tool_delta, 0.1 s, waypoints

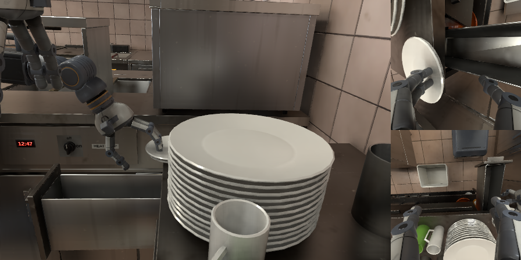R -217 95 354, 0 100 0, -7 0 100, 126, tips 0 -75 146, 12 74 147, -12 74 147. L -125 323 633, 55 84 3, -83 55 -5, 86, tips 0 52 146, 12 -51 146, -12 -50 146. Camera 1244, 1 37 93, 100 -4 0

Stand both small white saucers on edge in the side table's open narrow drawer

R499500501 L499489508498500500497t500500500i500504501m500503501
